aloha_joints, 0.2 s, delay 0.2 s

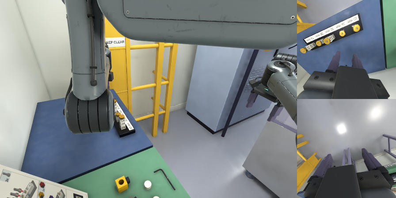R joints -20 8 5 125 32 -109 27, 300 -340 196, 0 0 -100, -87 -50 0, 94. L joints -28 -10 23 134 10 -104 -115, 224 360 200, 0 0 -100, -99 -17 0, 40. Torso joints 666. Base. Camera -324 13 538, 84 20 -50, 25 -97 3
[-0.493, -0.183, 0.410, 2.343, 0.168, -1.824, -2.007, 0.42, -0.342, 0.147, 0.090, 2.182, 0.559, -1.896, 0.477, 1.00, 0.666, 0.000, 0.000, 0.000]

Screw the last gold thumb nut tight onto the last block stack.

[-0.487, -0.183, 0.427, 2.358, 0.170, -1.848, -2.022, 0.42, -0.342, 0.148, 0.089, 2.183, 0.559, -1.896, 0.478, 1.00, 0.666, 0.000, 0.000, 0.000]
